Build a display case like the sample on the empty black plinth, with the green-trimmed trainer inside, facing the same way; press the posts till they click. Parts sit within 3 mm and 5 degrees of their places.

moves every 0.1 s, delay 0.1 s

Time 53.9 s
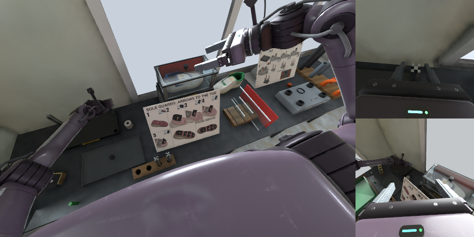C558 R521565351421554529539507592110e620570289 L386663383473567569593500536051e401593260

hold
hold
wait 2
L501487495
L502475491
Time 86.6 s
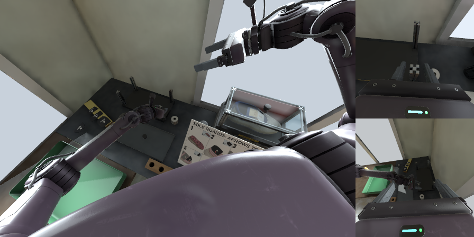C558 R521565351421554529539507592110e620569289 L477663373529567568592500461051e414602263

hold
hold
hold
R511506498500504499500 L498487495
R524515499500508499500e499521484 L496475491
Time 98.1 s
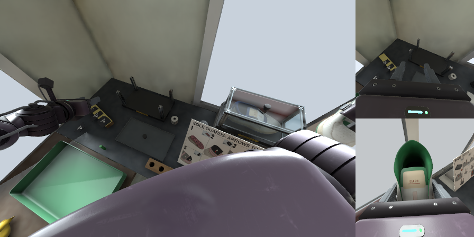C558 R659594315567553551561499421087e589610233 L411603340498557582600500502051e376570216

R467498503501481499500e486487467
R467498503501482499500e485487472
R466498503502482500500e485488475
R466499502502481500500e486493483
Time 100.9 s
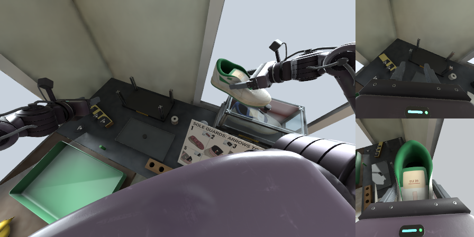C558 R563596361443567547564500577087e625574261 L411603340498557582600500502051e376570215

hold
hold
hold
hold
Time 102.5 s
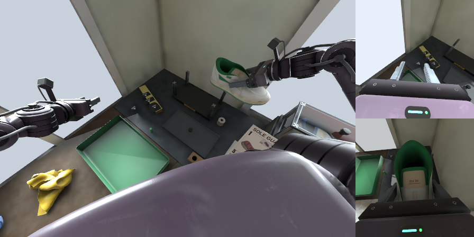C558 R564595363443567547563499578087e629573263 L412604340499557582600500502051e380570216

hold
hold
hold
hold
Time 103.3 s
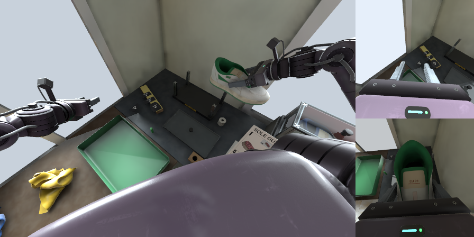C558 R563596363442567547563500578087e626573264 L411603340499557582600500502051e377570215

hold
R496504505501504501500
R491510511503509502500e497509500
R487514517504513503500e495516500
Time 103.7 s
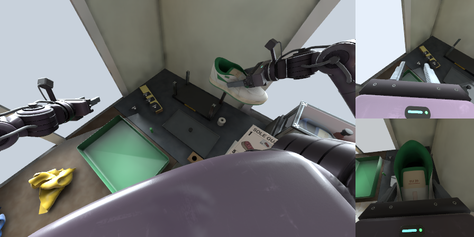C558 R562598365444566550566500575087e625573264 L411603340498557582600500502051e375570215

R485517522505515504500
R486519524505517504500
R488520524505517504500
R491519525505517504500
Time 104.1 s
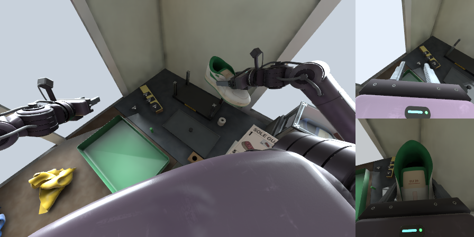C558 R556606375454560566582499558087e623578264 L411603340498557582600500502051e376570215

R494517525505518503500
R495516524504518502500
R495516523504518501500
R496514521503517501500
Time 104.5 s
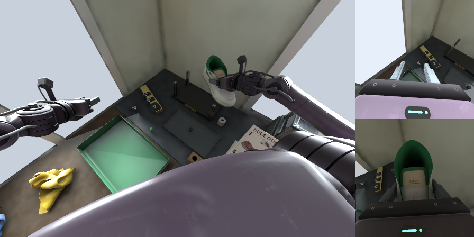C558 R553615387472553580594500534087e623577271 L411603340498557582600500502051e376570215

R498511519502516501500e493497532
R500510518502516500500e486517525
R498510517502517500500
R495509516501517500500
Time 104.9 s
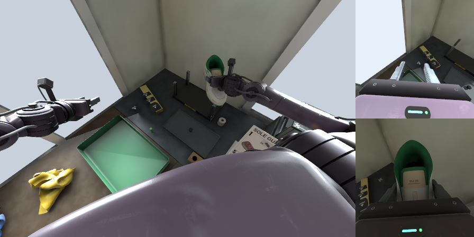C558 R553621396493551586600500509087e620577283 L411603340498557582600500502051e376570215

R491508515500518501500
R488509512499518501500
R486509508498518501500
R483511504497517501500
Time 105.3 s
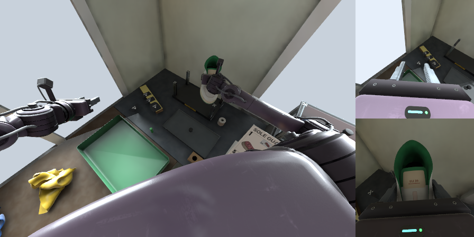C558 R549626403516552584598500481087e607592292 L411603340498557582600500502051e376570215

R479514498496517501500
R476517493495517502500
R473519489495517503500
R471519486494516503500
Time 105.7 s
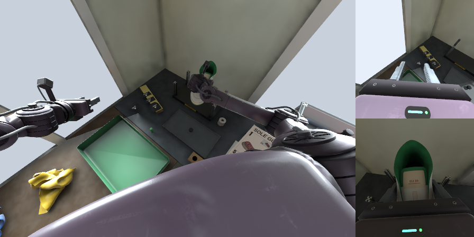C558 R540634402536558573590500456087e593596305 L411603339498557582600500502051e376570215

R471516484495514504500
R476513485496511504500
R483509488497507502500
R490504491498505501500
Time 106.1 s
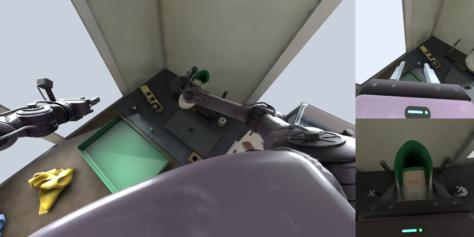C558 R529641396546565560579500439087e579599312 L412603339499557582600500502051e377570214

R495501494499503501500
R499500497499501501500
hold
R500499499
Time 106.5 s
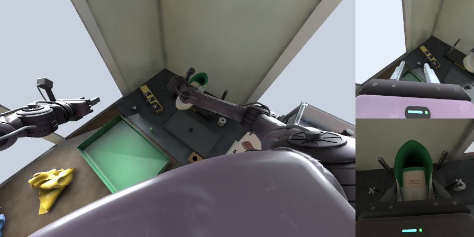C558 R526642394548567557577500436087e575600313 L411603339499557582600500502051e376569214

hold
hold
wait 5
R502498499
hold
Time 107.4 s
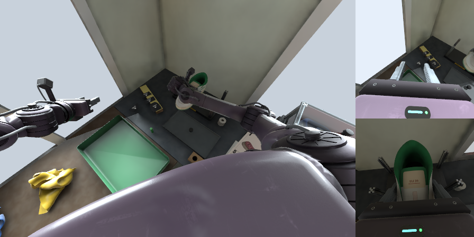C558 R526642395548567557577500436087e575600313 L411603339499557582600500502051e376570214

hold
hold
hold
R500498499500499500500
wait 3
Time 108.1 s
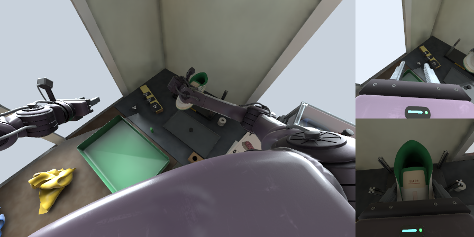C558 R526642395547567557577500436087e575600313 L411603339499557582600500502051e376570214

hold
hold
hold
hold
R500499499
R499499499
hold
R500498498
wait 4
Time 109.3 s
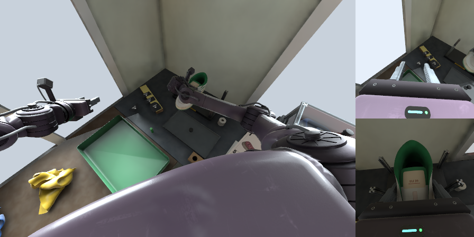C558 R526642395547567557577500436087e575600313 L411603339499557582600500502051e376570214

hold
R501495506501496500500
R501491514501491500500
R502487520500487500500
R502485524500484500500
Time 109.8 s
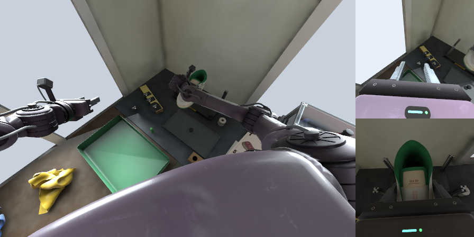C558 R526640399542567562583500444087e576600312 L411603339499557582600500502051e377570214

R502484526500482500500
R501485525500482500500
R500488523501482501500
R500491520501482500500
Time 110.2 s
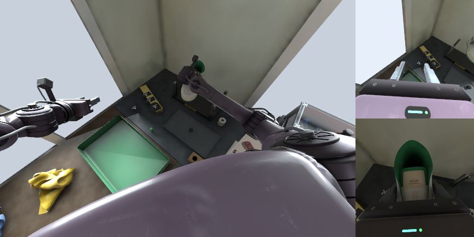C558 R526634411524567570595500468087e577603309 L411603339499557582600500502051e376570214

R501495517500483500500e493509492
R501497514500483500500e492509492
R501498511500482500500
R502498510500482500500
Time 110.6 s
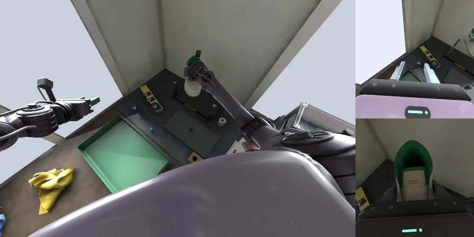C558 R526633419504567574600500495087e576607304 L411603339499557582600500502051e376570214

R502498508500482500500
R502498507501482500500
R503497504501483500500
R504498501500483500500
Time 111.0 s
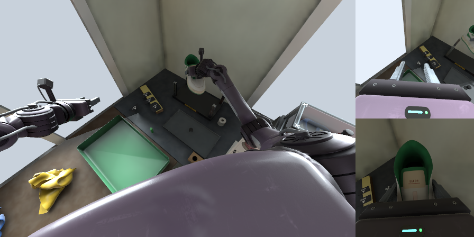C558 R526634423483567573597500523087e576608304 L411603339499557582600500502051e376570214

R505498498500482500500
R506499496500482500500e503493507
R508501493500482500500
R508503491500483500500
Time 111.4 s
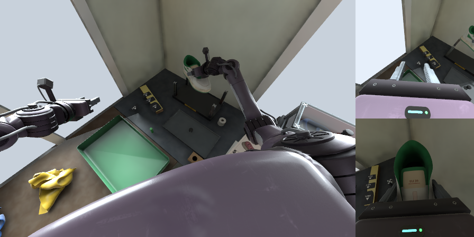C558 R528634422464567565587500548087e578606305 L411603339499557582600500502051e376570214

R509503490500483500500
R510504489500483500500
R510506487500484500500
R510511487500485500500
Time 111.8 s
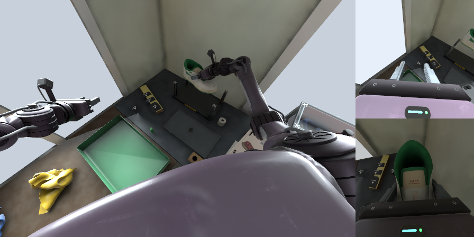C558 R532636418448567553572500570087e582601308 L411603339499557582600500502051e376570214

R507519491500491500500
R503526495500497500500e493503502
R500531497500499499500e492504501
R499531498e496499503
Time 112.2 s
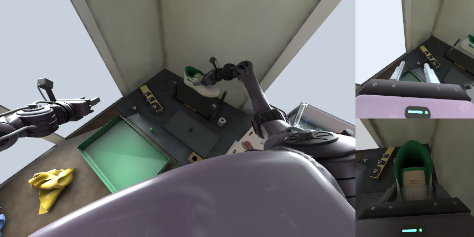C558 R534647415442567546563500578087e583600309 L411603339498557582600500502051e376570214

R500530499e496498505
R501530498e494498506
R500530498e494496508
R501528498e494493510
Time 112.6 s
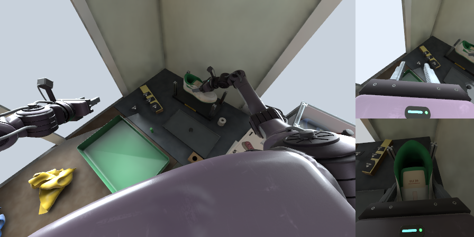C558 R534661416442567547563500578087e582600309 L411603339498557582600500502051e376570214

R501521498e494493510
R501514497e495494508
R500507497e496496506
R500503497e496497505
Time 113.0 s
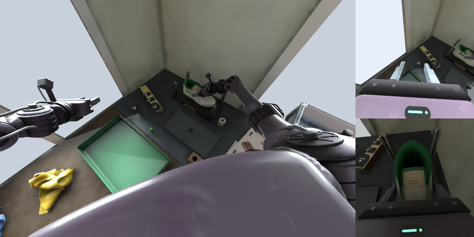C558 R534671415442567547563500578087e580598312 L411603339498557582600500502051e376570214

Re496498505
hold
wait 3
R498497497
hold
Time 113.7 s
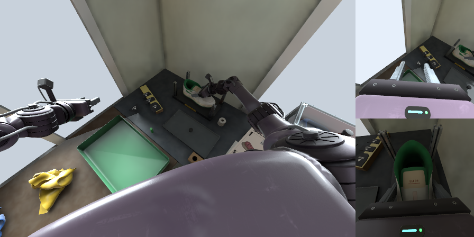C558 R534672415443567547563500578087e580597313 L411603339498557582600500502051e376570214

hold
hold
R500500498
R500503498
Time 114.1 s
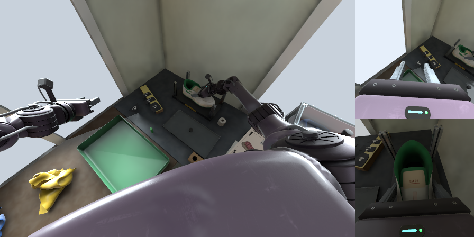C558 R534672415443567547563500578087e580598312 L411603339499557582600500502051e376570214

R500503498e496496506
R501501498e499496506
R502500498e498497505
Re496498504 L500499498
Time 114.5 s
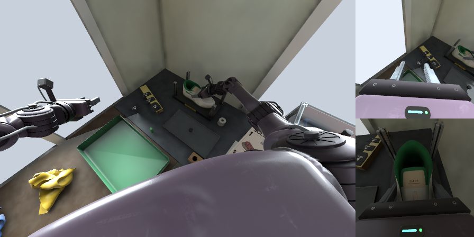C558 R534673415443567547563500578087e580597313 L411603339498557582600500502051e376569214

hold
hold
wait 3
R500499498
hold
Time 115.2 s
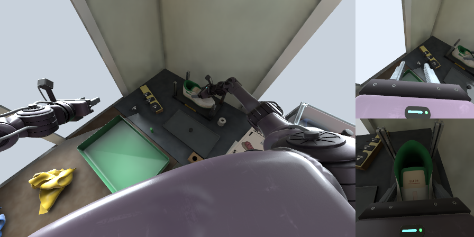C558 R534674415442567547563500578087e580597313 L411604339498557582600500502051e376570214

hold
R499499498500500500514
hold
hold
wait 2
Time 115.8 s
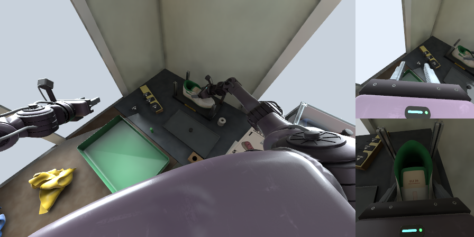C558 R534674416442567547563500578087e579597314 L411604339498557582600500502051e376570215

R500499498
hold
hold
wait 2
R501498498
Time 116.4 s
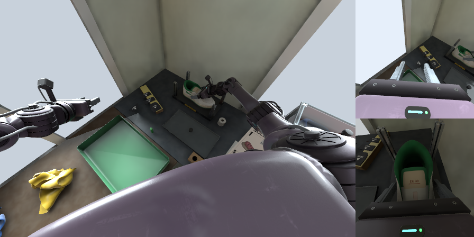C558 R534674415442567547563500578101e580597314 L411604339499557582600500502051e376570214

hold
hold
hold
R500487498
R500474498e516494497
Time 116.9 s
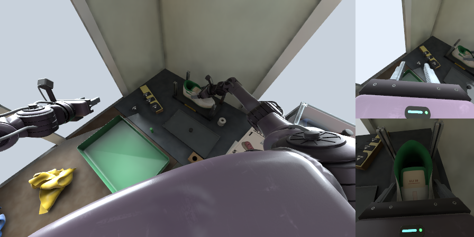C558 R534674415442567547563500578101e580597314 L411604339499557582600500502051e376570214

R501468498e519491497
R501467497e515492498
R506467497500501500500
R515469495500503500500
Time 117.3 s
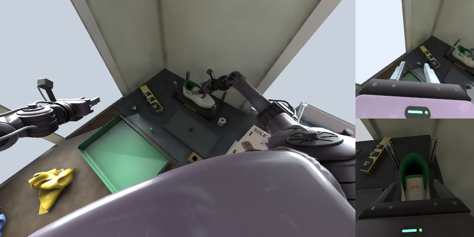C558 R534661415442567547563500578101e588594311 L411603339499557582600500502051e376570214

R529473492500506501500
R541477489500508501497
R547478488501509501507
R548478486501510501490
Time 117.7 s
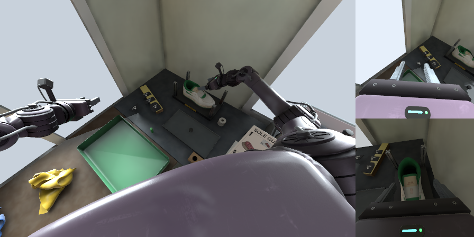C558 R546650413446567552569500572101e600590304 L411603339499557582600500502051e376570214

R546478483501510501500e529485472
R543477480502510501500e529481468
R537478478502509502460e525482467
R531479477502508502500e516494468
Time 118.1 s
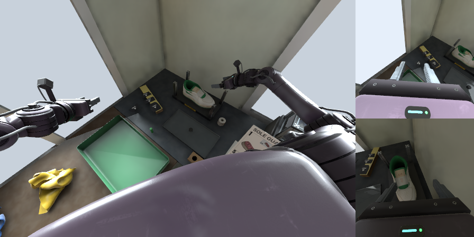C558 R567640406454565561580500560095e614582291 L411603339498557582600500502051e376570215

R529481475503509502465e511503463
R530480472503510502500e507509457
R530479468504510502500
R530478463505510502500
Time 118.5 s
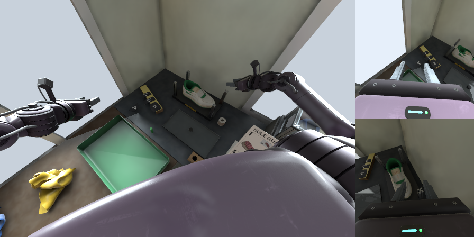C558 R580631396461561569587500549046e621581274 L411603340499557582600500502051e376570215

R528477460505510502500
R526477458505510502500
R523479459505510502500
R519482462505509502500
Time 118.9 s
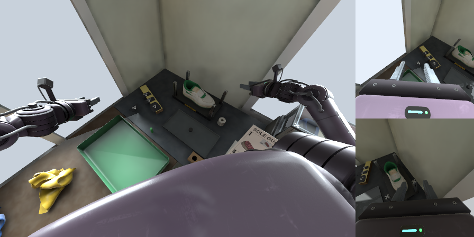C558 R593620380470554579594500535046e618588250 L411603340499557582600500502051e376570215

R514485467505507501500e475517464
R509490476503505501500e475521477
R505494484502503501500
R503498491501502501500
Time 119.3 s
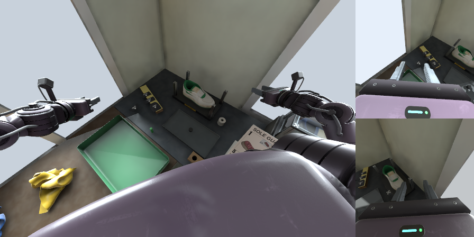C558 R599613367478548585597500525046e608594235 L411603340499557582600500502051e376570216

R502499495
hold
hold
hold
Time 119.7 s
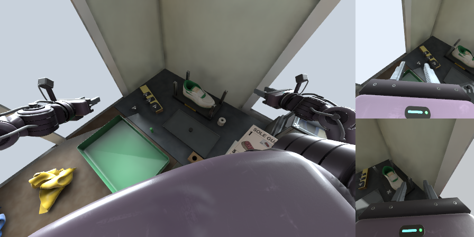C558 R600612364480547586597500523046e606595232 L411603340499557582600500502051e376570216

hold
R499500499
hold
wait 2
R500499499 B496499498
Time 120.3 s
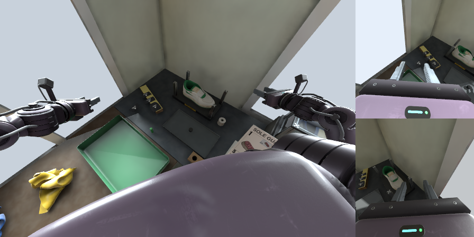C558 R600613364479547586597500523046e606595232 L411603340498557582600500502051e376570216

B487496494
B476493489
R503499495 B466490484
B456488479
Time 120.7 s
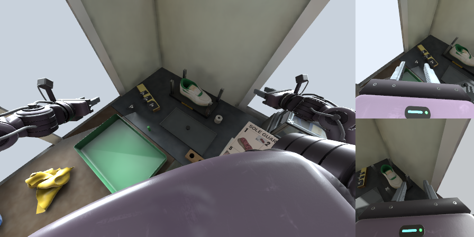C558 R601613363480547586597500523046e607595231 L412604339499557582600500502051e377569214

B449486476
B443484473
B440483472
B438483471
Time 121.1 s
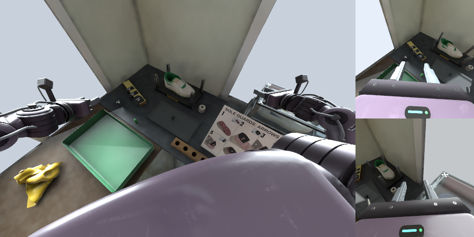C558 R600613364480547586597500523046e604595235 L411603339498557582600500502051e374570216

B438484470
B439484471
B443484473
B449486476
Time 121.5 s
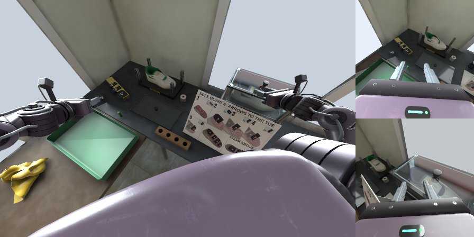C558 R600613365479547586597500523046e604595236 L411603340498557582600500502051e374570217

B456488479
B464490483
B474492488
B485496493
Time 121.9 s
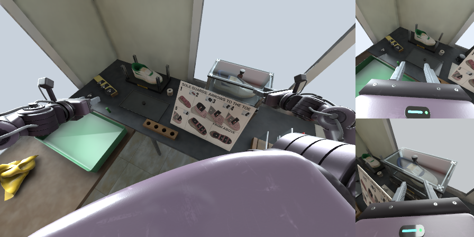C558 R599613365479547586597500523046e604595235 L410603341498557582600500502051e374570218

hold
hold
hold
hold
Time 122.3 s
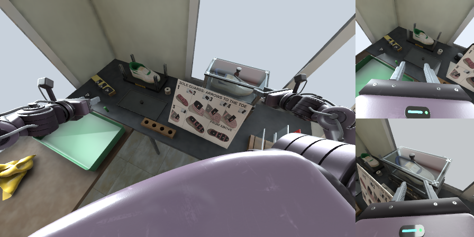C558 R600613365479547586597500523046e606595232 L411603340498557582600500502051e376570216

hold
R503498495501500500500
hold
hold
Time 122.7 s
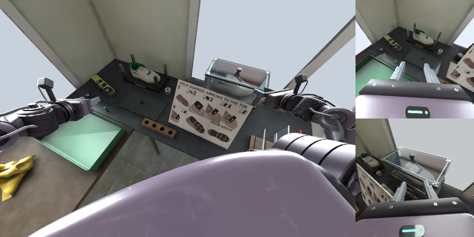C558 R600613364480547586597500523046e606595232 L411603340498557582600500502051e376570216

hold
hold
R511502491498503500500
R524505482496506499500e493502492
